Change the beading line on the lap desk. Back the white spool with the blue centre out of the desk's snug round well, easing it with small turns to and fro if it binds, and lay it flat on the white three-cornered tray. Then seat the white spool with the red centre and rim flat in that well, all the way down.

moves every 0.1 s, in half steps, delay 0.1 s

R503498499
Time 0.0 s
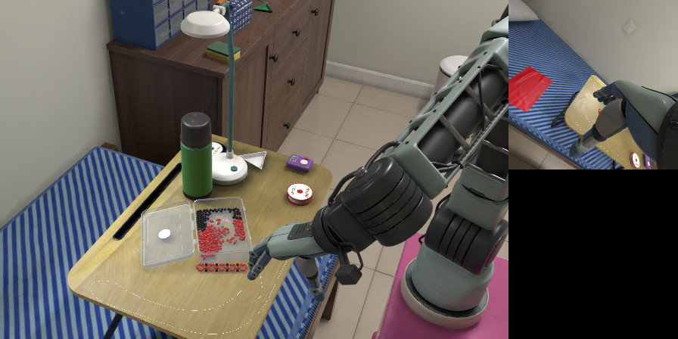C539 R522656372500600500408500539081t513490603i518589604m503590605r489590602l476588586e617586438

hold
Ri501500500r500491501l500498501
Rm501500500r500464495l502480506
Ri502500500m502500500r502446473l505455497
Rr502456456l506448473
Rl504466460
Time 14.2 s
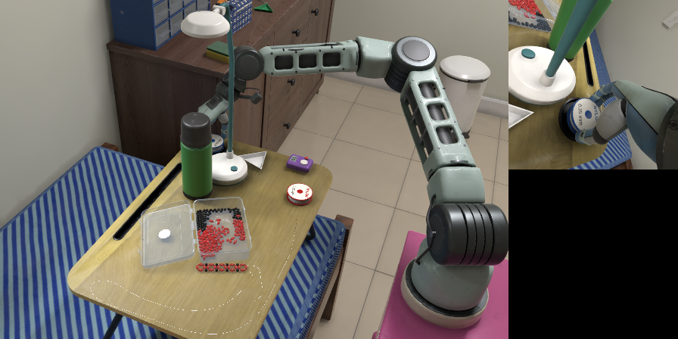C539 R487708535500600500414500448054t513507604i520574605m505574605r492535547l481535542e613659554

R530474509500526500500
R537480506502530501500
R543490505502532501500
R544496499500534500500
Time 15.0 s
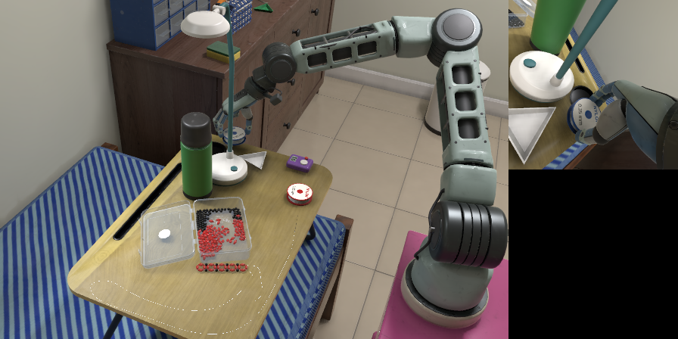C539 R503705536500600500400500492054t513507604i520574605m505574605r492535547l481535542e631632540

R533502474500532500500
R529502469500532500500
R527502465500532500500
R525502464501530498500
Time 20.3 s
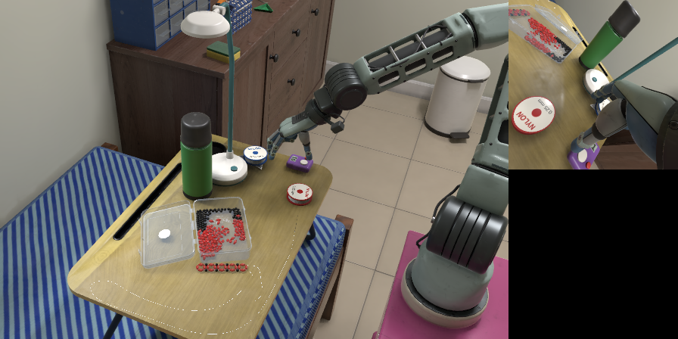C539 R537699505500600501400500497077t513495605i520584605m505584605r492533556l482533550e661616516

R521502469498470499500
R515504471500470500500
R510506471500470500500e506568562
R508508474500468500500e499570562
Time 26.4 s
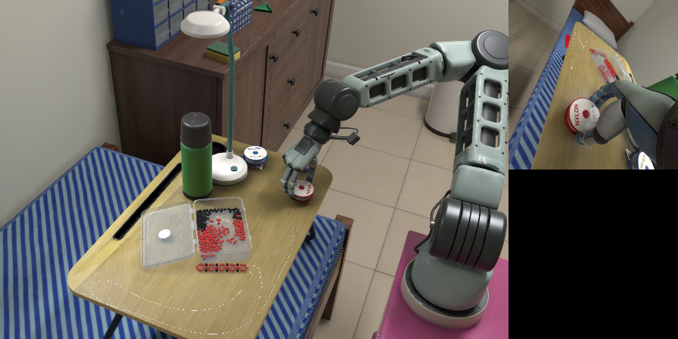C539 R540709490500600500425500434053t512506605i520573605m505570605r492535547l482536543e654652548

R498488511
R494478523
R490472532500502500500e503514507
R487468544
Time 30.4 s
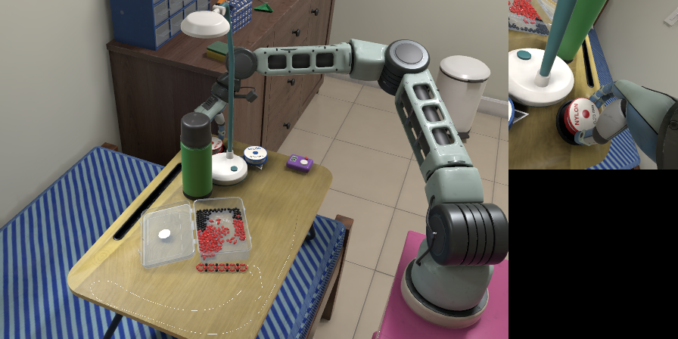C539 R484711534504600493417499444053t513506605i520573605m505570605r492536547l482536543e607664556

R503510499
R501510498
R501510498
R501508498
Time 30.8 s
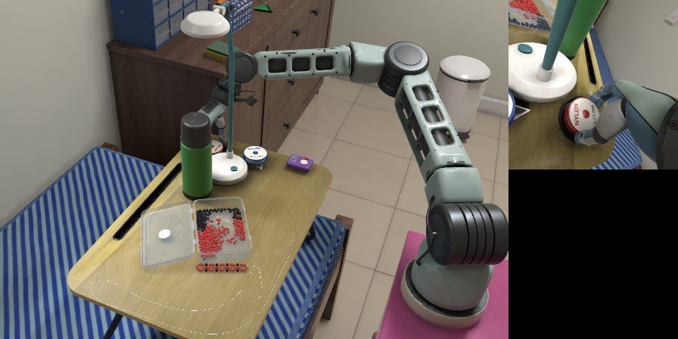C539 R485714534504600493417499444053t513506605i520573605m505570605r492536547l482536543e607666556

R501506498
R499504497e499488494
Re498478492
R501502498
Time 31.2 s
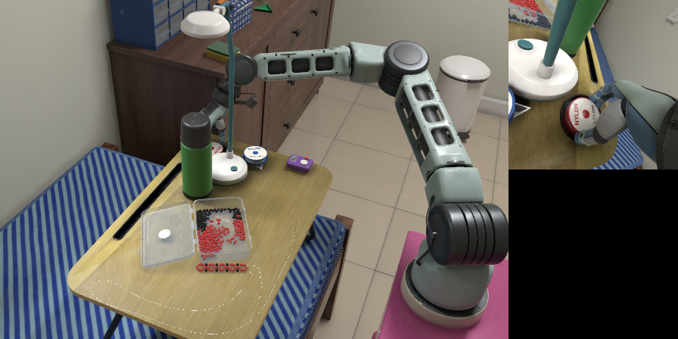C539 R485715534504600494417500444053t513506605i520573605m505570605r492536547l482536543e607663555

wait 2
Rt501526496i498485499m500490498
Rt500509500i499495500m500496500
Rt500499500i500501500m500501500
Rt500498500i500502500m500502500
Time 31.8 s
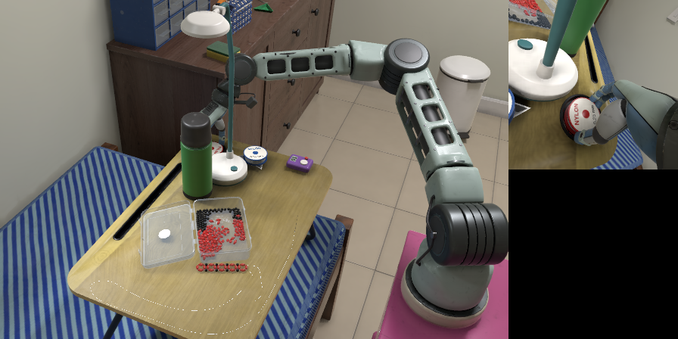C539 R485715534504600494417500444054t513505605i520574605m505570605r492536547l482536543e607663555

Rt500497500i500503500m500503500
Rt500496500i500504500m500505500
R502502497t500488499i500511500m500515500r500500503l500499503
Rt500487498i500508500m500520499r500499503l501498504
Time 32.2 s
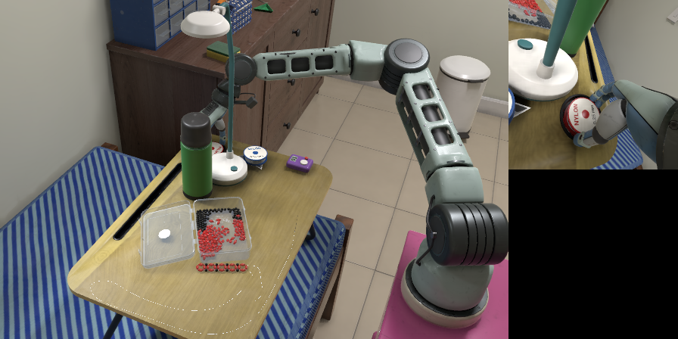C539 R485715534504600494417500444060t513502605i520578605m505572605r492536547l482535543e607663555

Rt500488497i500506499m501522499r500498506l501498505
Rt499497500m501524499r500499504l500499503
Rt499501501m501525498r500500503l500500502
Rm500527497r500500502l500500501
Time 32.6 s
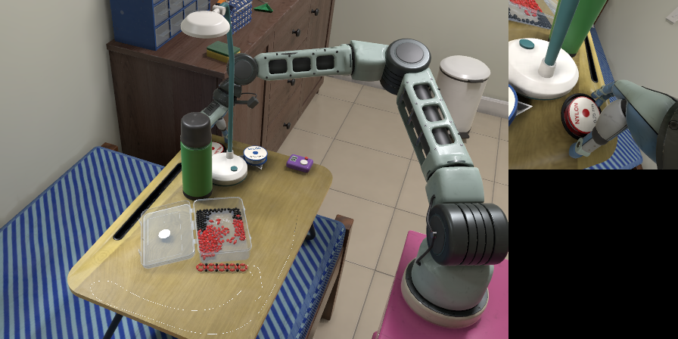C539 R485715535503600494417499445079t513489603i521586605m505575605r492534553l482533548e608663555

Rt500503501m500529496l500500501
Rm500531495l500500501
Rm500532494r500500501l500500501
Rm500534493
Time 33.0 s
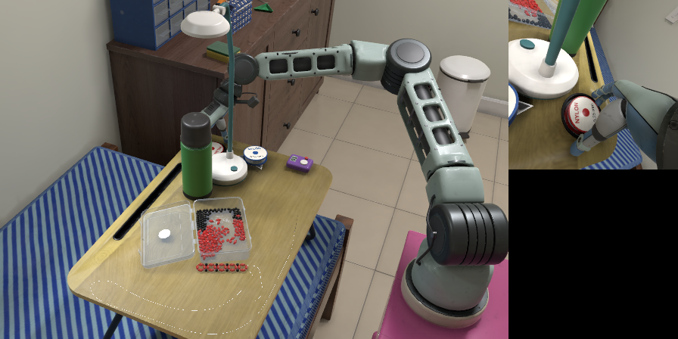C539 R485715535503600493417499445076t512493604i521586605m506577605r492534554l482533549e608663555

Rm500535492
R498502496m500501499
Rm500482505
Rm500479506
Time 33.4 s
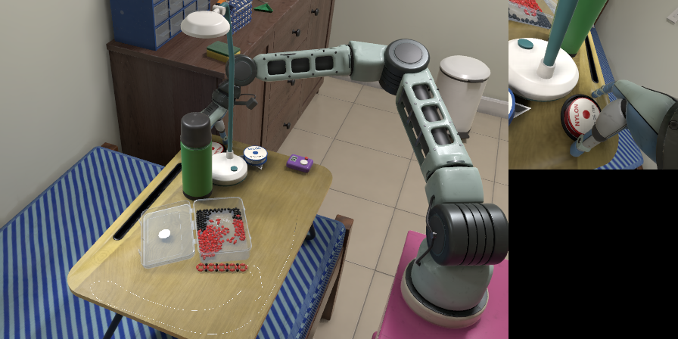C539 R485716534504600494417499444081t513491604i521586605m506604601r492534555l482533549e607663555

R501498498i499500501m500487503
Rm500490502
Rm499491502
Rt500498499i500502499m499494502
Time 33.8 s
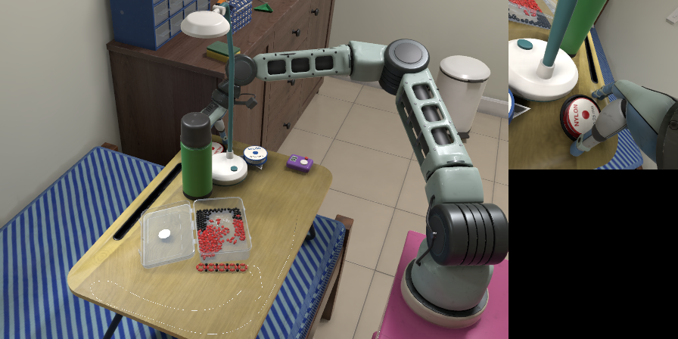C539 R484715534503600493417499444081t513492604i520587605m506591604r492534555l482533549e607663555

R502492497
R502484497
R501468498m500498501
R502452501t500499500i500501500m500502500
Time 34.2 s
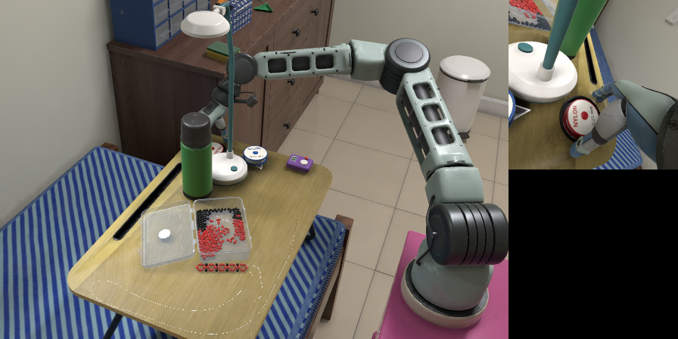C539 R485712534503600493417499444081t513490603i520589604m505586606r492534555l482533549e607662555

R506442509m500503499
R511438520502500501500m500503499
R516440533503500502500
R518442541504500501500
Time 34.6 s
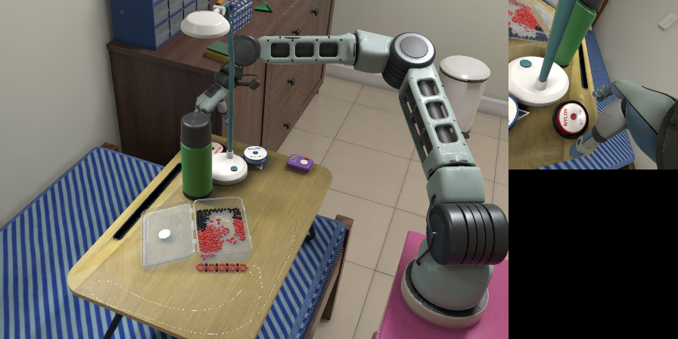C539 R487700539503600495417499444081t513489603i520589604m505589605r492534555l482533549e610657553

R522450546506500502500
R523454547505500503500
R521462541505500503500
R517470531
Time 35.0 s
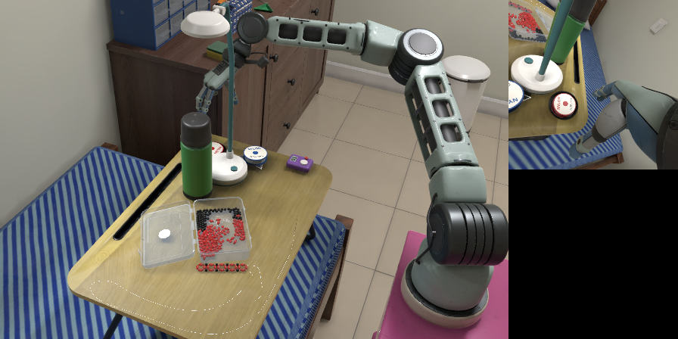C539 R491690549501600498417500444081t513489603i520589604m505589605r492534555l482533549e613654552

R512478521504500501500
R507486512
R503492502502500501500
R503496499
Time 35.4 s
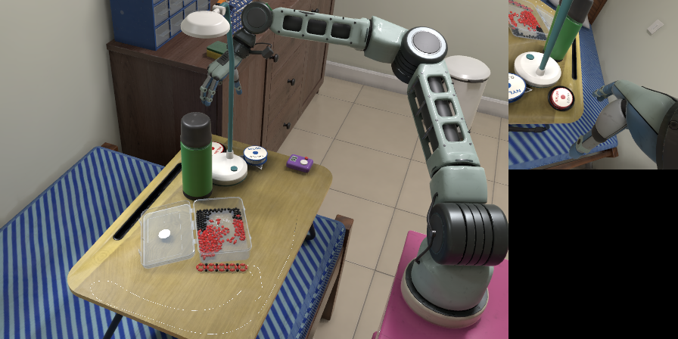C539 R492688553500600500417500444081t513489603i520589604m505589605r492534555l482533549e614653552

hold
hold
hold
hold
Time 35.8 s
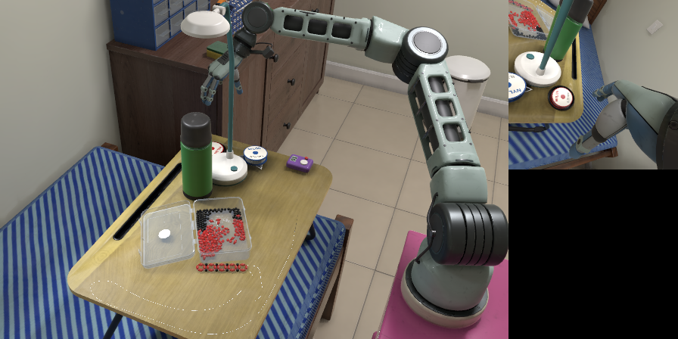C539 R493688553500600500417500444081t513489603i520589604m505589605r492534555l482533549e615653552

hold
hold
hold
hold
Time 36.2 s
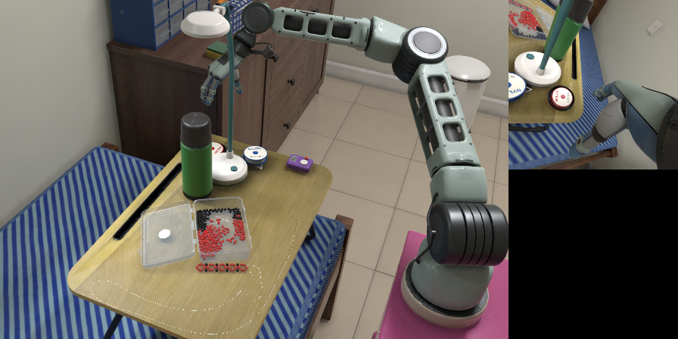C539 R492688553500600500417500444081t513489603i520589604m505589605r492534555l482533549e615653552

hold
hold
hold
hold
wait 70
done
